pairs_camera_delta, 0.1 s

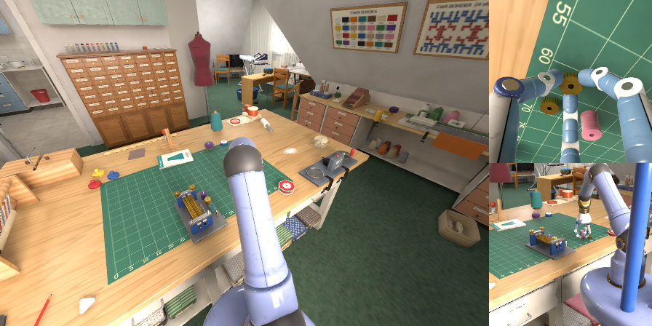R 4 157 896, 0 80 59, -50 -51 70, 20, tips 0 -18 146, 15 9 146, -16 9 146. Camera 689, 0 -80 -60

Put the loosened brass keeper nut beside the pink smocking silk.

position x=+0 y=+2 z=+2 rotation rx=+0.1 ry=-0.2 rz=-0.1 grip=-15 thumb thumb_x=+1 thumb_y=+12 thumb_z=-5 index index_x=-19 index_y=-11 index_z=-11 middle middle_x=+13 middle_y=-6 middle_z=-6
